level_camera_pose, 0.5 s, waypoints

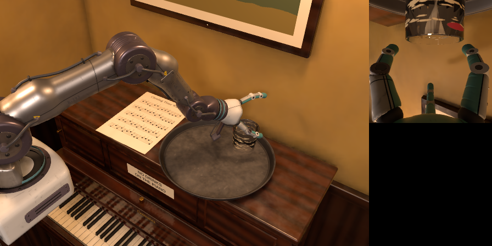R 204 638 835, 80 44 41, -21 -44 87, 118, tips 0 -66 123, 57 33 123, -57 33 123. Camera 1892, 0 63 78, 100 -1 0
R551659459580544541479456587118t500500500i500500500m500500500

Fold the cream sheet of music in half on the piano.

R534652454570559539488456589079t500515501i480488500m519489500
